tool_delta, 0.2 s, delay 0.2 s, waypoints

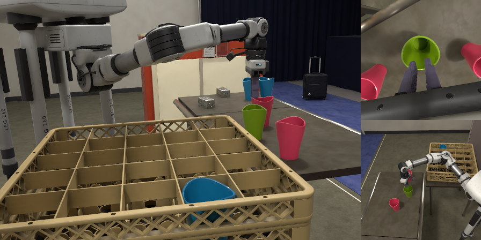R 251 225 1143, 0 100 0, 2 0 100, 16. Camera 1151, -1 26 97, 100 4 0

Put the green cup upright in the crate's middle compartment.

R501500511500500501500
